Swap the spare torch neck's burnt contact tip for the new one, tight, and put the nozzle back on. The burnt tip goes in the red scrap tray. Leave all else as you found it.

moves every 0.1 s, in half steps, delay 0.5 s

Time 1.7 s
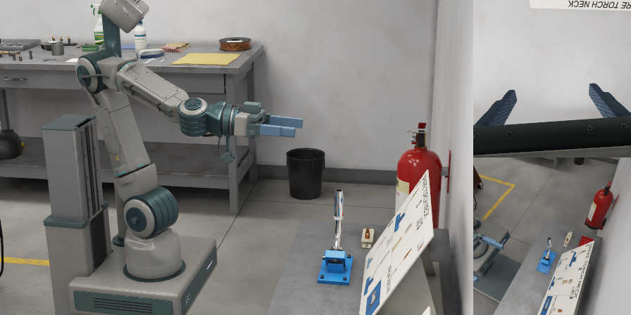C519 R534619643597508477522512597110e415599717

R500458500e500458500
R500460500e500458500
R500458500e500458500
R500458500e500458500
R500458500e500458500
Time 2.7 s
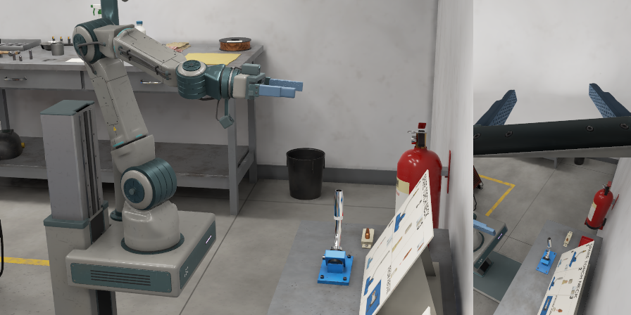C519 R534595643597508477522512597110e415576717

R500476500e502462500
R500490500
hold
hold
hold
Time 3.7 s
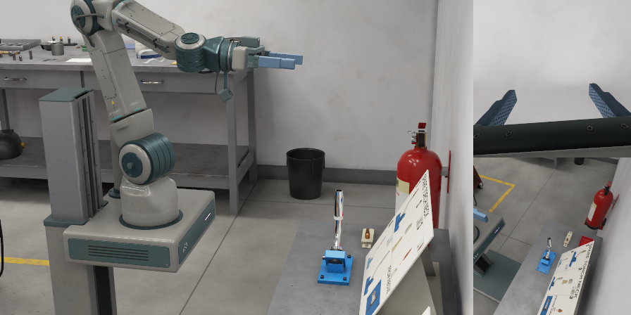C519 R534583643597508477522512597110e415562717

R530566519476488528500e517492479
R535586527467484536500e522490472
R536604535459480543500e528488471
R535618541449474549500e536488470
R534628547440466553500e543488469
R528632548434458553500e551488467
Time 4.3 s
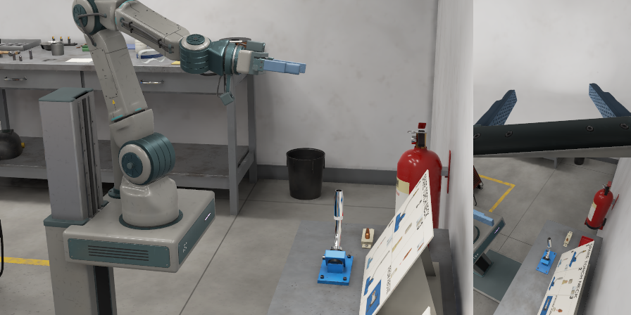C519 R537589645597515479517521596110e417562716

R523630551428450552500e556490469
R519626554423440549500e560492472
R517618556418434546500e565494475
R518610558417426540500
R516598562420422533500
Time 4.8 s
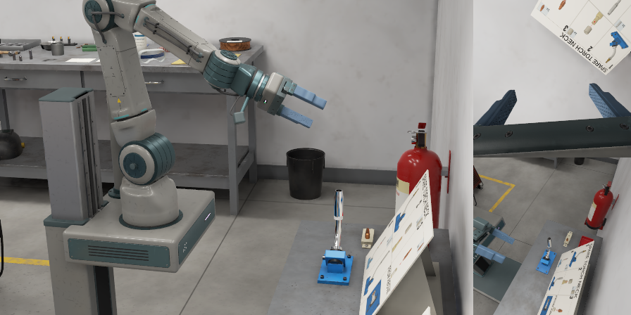C519 R546618655587548487477561576110e425559708

R517588566424418529500
R518576570429416522500
R518568574436416517500
R517560578443420511500
R513552579451424508500
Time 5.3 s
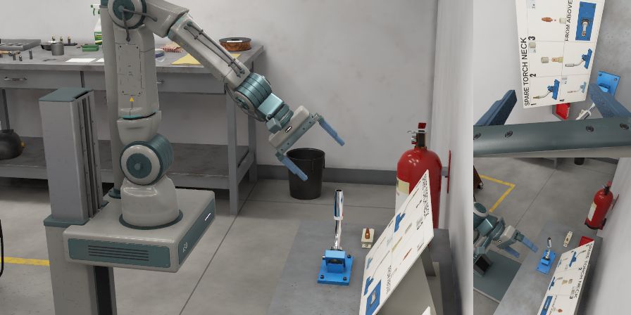C519 R552650670568572488427567491110e441557701

R506544576458432505500e545508513
R503536566468442503500e537508514
R502530559476452502500
R499522543484466501500
R498512527490478500500
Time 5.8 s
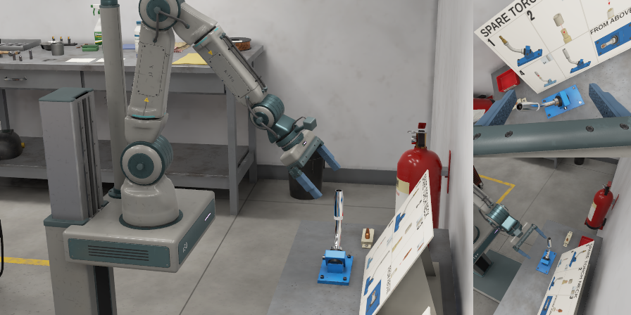C519 R556669690563577492458525413110e459558700

R498504512
hold
hold
R514524512501498492467
R530548523501494484460
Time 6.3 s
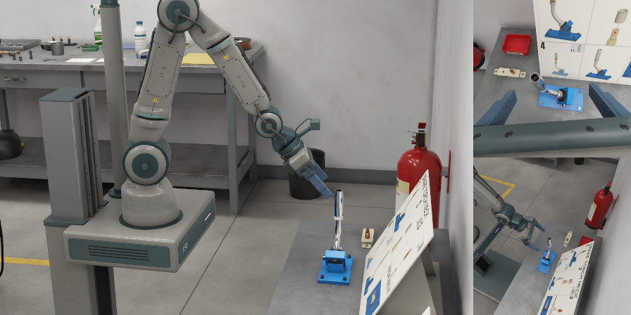C519 R557677705563577501501501400110e468560702

R541562528501494480460
R542560523501496482470
R539550516502496488500
R534536509501498494500
R521518503
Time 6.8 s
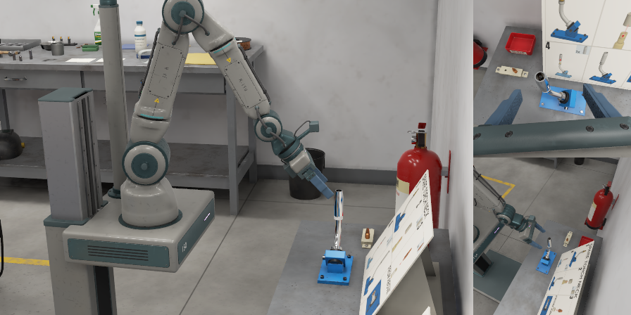C519 R559680707566575503505500400077e471561703

R506506501500500498500
hold
R500500500500500500460
hold
hold
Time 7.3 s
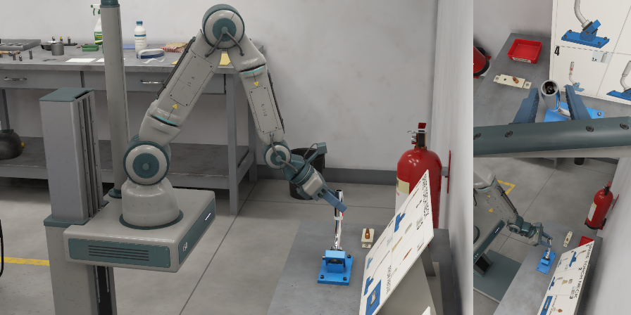C519 R569693712574567506508500400040e494571705

hold
hold
hold
R498488500
R498476500
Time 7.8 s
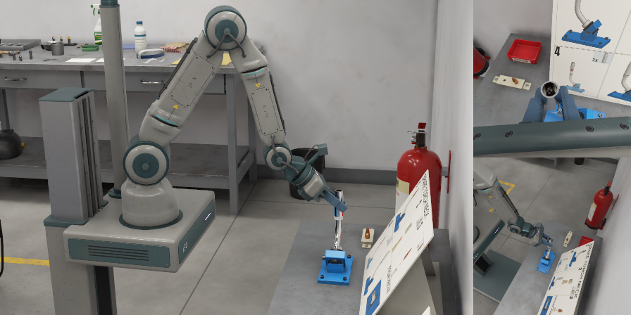C519 R569694712574567506508500400022e495572705

R498458500
R498444500
R498440500
R500436500
R500440500
R500454500
R502478500
R500494498
